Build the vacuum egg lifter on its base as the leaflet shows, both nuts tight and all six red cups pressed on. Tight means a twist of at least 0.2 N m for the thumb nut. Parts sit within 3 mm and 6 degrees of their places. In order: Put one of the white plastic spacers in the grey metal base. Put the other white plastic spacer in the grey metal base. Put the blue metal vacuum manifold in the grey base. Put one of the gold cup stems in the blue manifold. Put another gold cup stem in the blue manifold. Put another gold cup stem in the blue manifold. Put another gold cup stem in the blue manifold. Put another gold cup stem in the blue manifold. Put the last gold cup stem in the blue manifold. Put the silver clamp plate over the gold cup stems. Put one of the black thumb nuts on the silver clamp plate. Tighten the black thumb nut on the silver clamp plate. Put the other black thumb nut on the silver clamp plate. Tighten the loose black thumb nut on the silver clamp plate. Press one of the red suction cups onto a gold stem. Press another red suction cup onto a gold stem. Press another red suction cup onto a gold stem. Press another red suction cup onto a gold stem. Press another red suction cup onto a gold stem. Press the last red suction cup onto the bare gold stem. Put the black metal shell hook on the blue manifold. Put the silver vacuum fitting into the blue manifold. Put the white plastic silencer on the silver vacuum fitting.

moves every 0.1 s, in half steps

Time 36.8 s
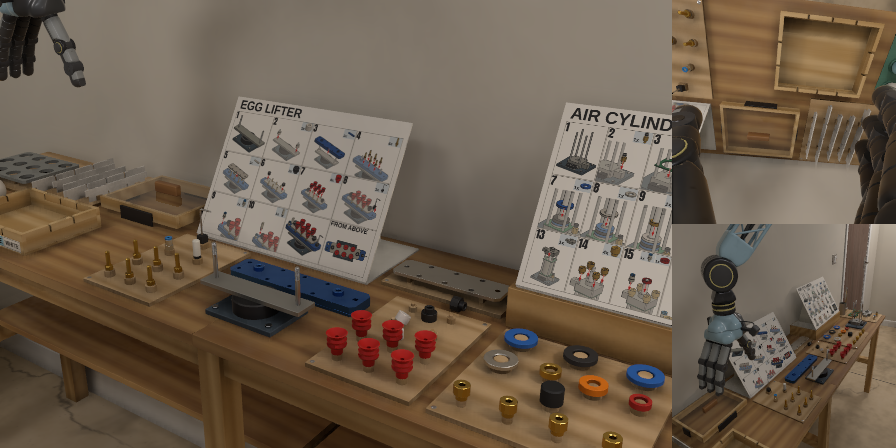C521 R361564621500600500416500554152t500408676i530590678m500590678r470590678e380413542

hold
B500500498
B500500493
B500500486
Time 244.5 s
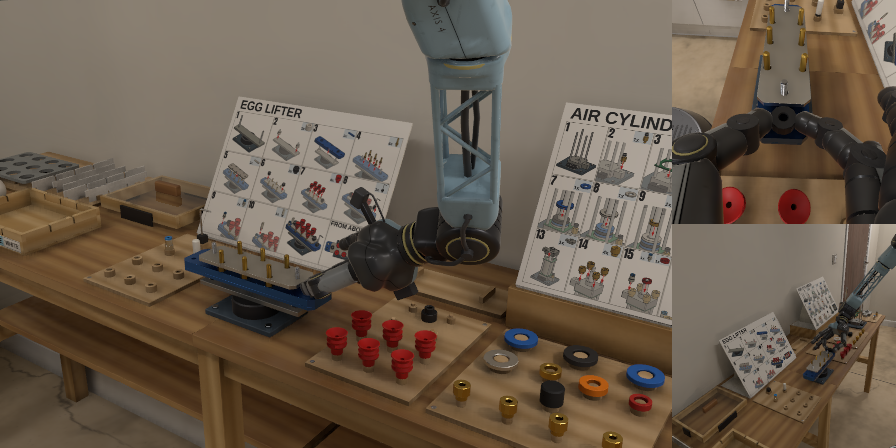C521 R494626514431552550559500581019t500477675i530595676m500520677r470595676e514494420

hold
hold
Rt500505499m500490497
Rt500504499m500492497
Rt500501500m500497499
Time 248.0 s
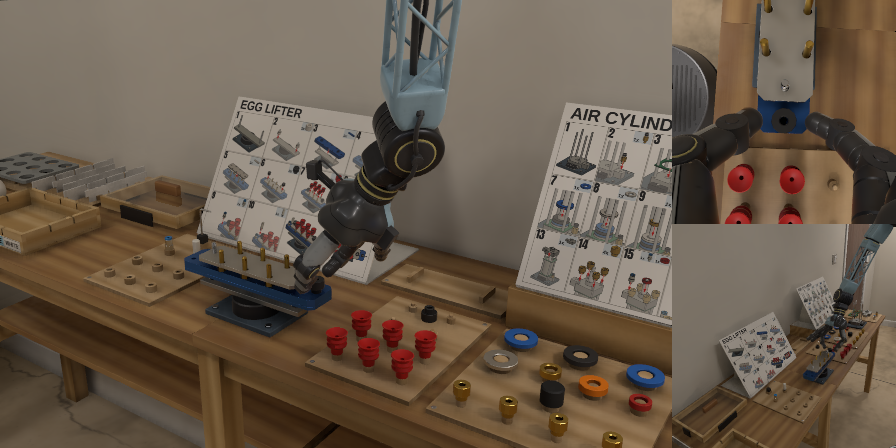C521 R493622514459586530559500581041t500467676i530625657m500531678r470624657e514458445

R496498504482500478500
R496500504482500478500
R497500503484498477500
R496500501484498477500
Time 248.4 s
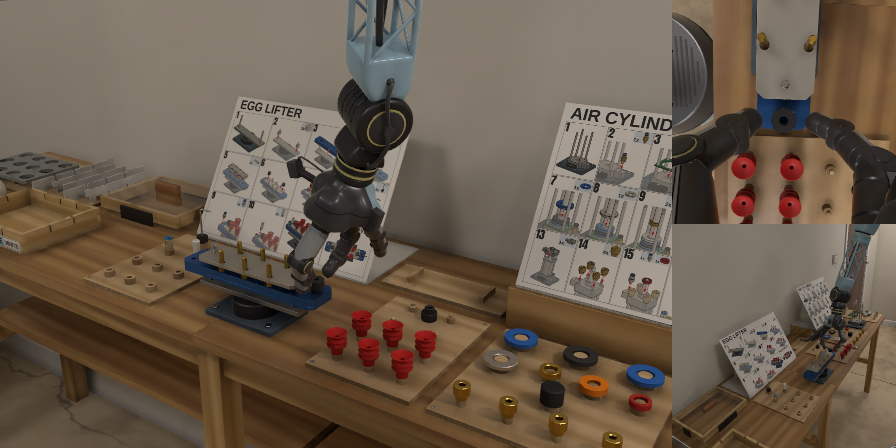C521 R492623515473594520559500581041t500467676i530625657m500531678r470624657e507448464

R494500503482500478500
R493502504482500478500m500499500
R494502505484500477500t500502499i500498501m500496499r500499501
R496500504484498477500t500500501i500499500m500499500r500501500
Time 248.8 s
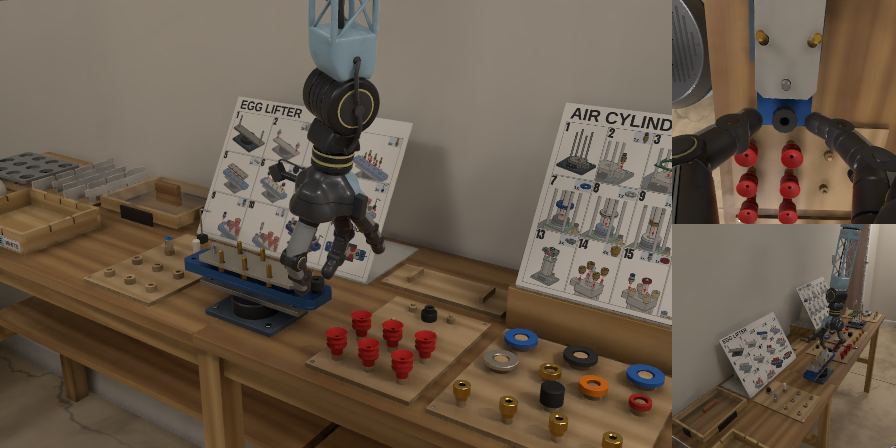C521 R492623515489599509559500581039t500467675i530624657m500530678r470624657e494441486

R497500503485498481500i500501499
R497502503488500487500t500500501i500502499m500500501
R500506500492500491500t500502500i500501500m500498500r500499501
R500510500t500505498i500495505m500493498r500496504
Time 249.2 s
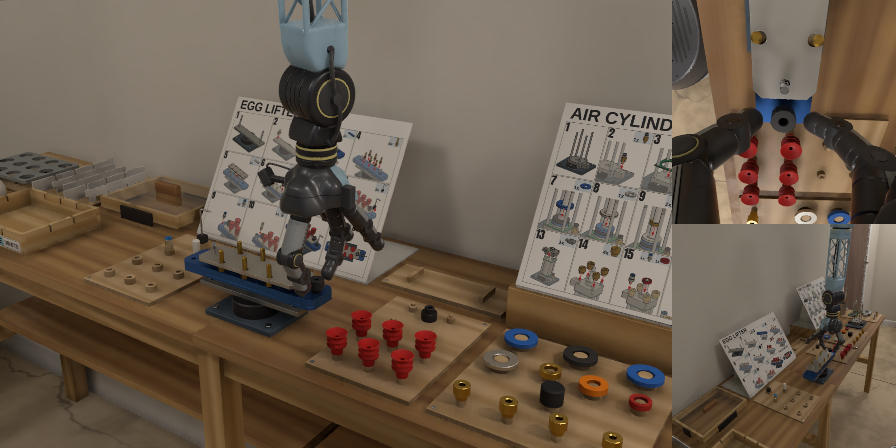C521 R492623515499600501559500581038t500467676i530626656m500529678r470625657e481440502

Rt500501500i500499501m500499500r500499500
R499504499499500499500m500502501r500501499
Rr500502498
hold
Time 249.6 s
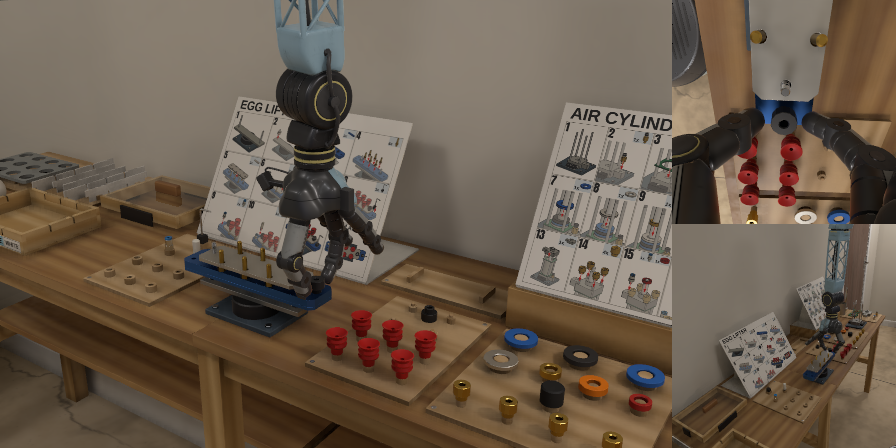C521 R491624515500600500559500581036t500469676i530624658m500528678r470624657e479441504

Rt500502500m500499500
R500498500m500498499
Rt500505499i500498501m500493498r500497503
Rt500503500i500500499m500498500r500501500
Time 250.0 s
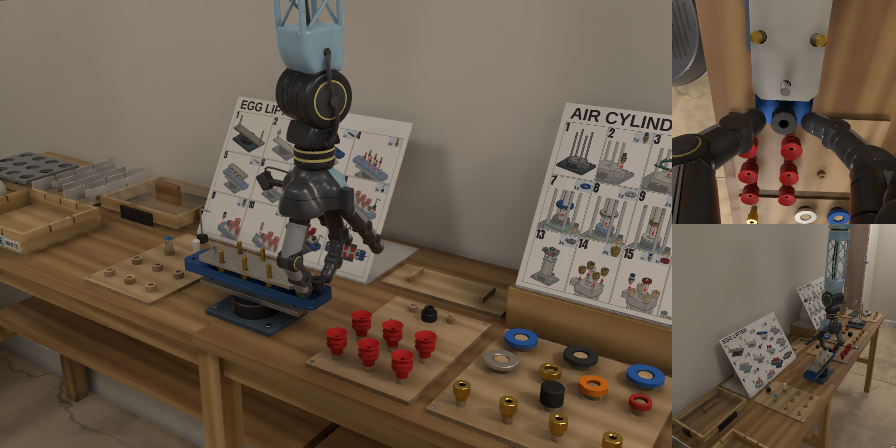C521 R491624515500600500559500581032t500471676i530624658m500526677r470624657e479441504

Rt500503499i500499500m500497500r500499501
Rt500501500i500502498m500501501r500501499
Rt500501500
Rt500504500m500497500
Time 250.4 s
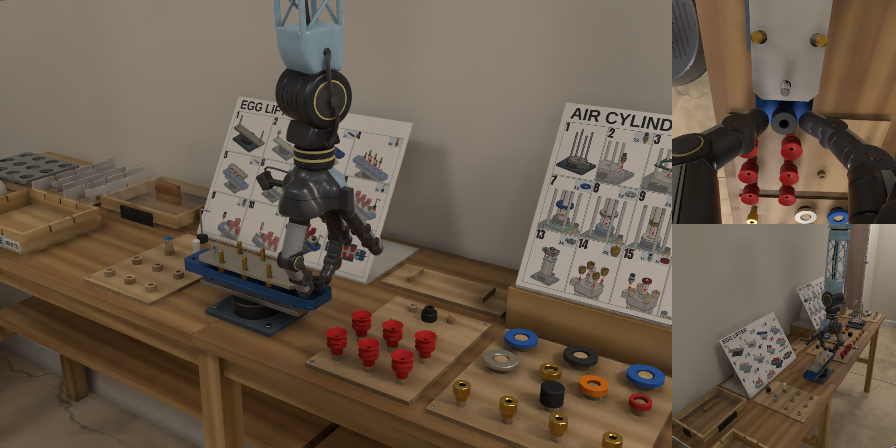C521 R491624515500600500559500581028t500473676i530624657m500525678r470623659e479441504

Rm500496500
Rt500504500m500496500
Rt500504500m500496500
Rt500500501m500499500
Rt500502499i500499502m500495498r500501499
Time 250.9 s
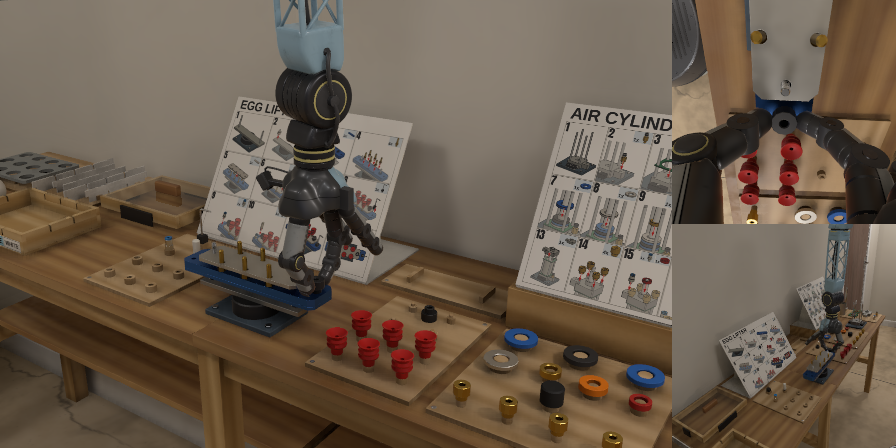C521 R491624515500600500559500581022t500477676i530624657m500522678r470623659e479441504

Rt500505498i500496504m500490497r500496503
Rt500506498i500493506m500490497r500492506
Rt500507498i500492506r500491507
Ri500492506m500491497r500495504
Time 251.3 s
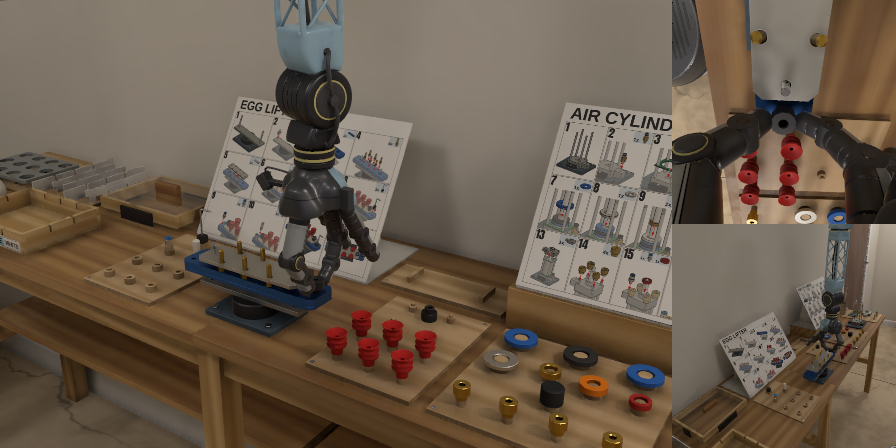C521 R491624515500600500559500581020t500477676i530618662m500520678r470611668e479441504

Ri500492506r500498501
Ri500492505m500490497r500499500
Ri500492505
R500496500i500492505r500495503
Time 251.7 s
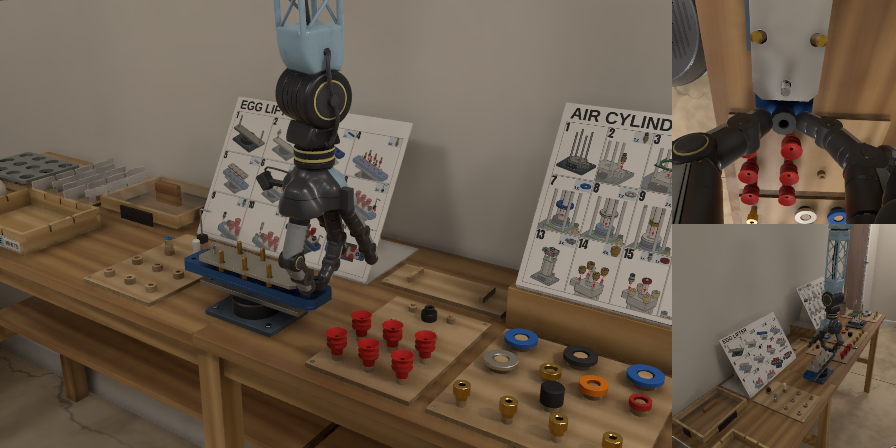C521 R491624515500600500559500581019t500477676i530608669m500520678r470608670e479441504

R500492500i500492505r500493504
R500484500i500492505r500493504
R499474499i500493503
R500466500r500496502
